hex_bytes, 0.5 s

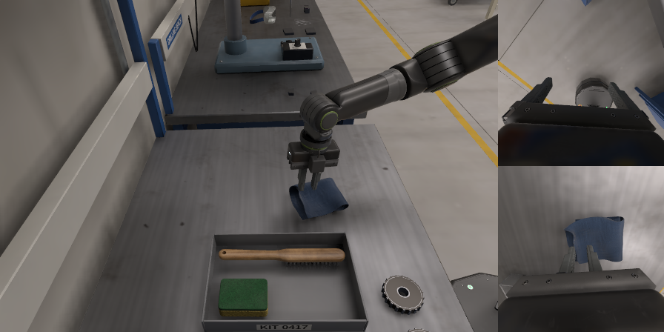R 117 586 612, -6 100 0, 99 6 13, 22. L 596 552 -88, 0 100 0, -69 0 72, 110. Camera 1547, -3 65 76, 100 5 0

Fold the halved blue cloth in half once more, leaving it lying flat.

7F786A576800800800CCD8007FF800800800800000
